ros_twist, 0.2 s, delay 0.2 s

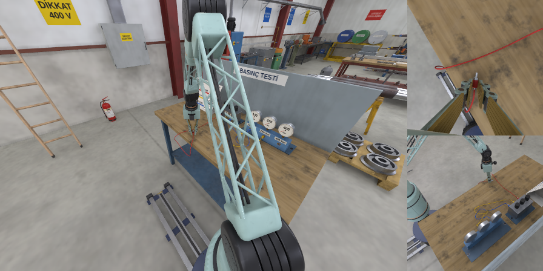R 782 -357 43, 10 -8 -99, -62 -78 0, 15. Base. Camera 45 155 716, 60 -50 -62, -65 -76 0

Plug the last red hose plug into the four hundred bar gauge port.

twist: {linear: {x: 0.001, y: 0.000, z: 0.010}, angular: {x: 0.00, y: 0.00, z: 0.00}}
gripper: {position: 0.000}
cmd_vel: {linear: {x: 0.000, y: 0.000}, angular: {z: 0.00}}
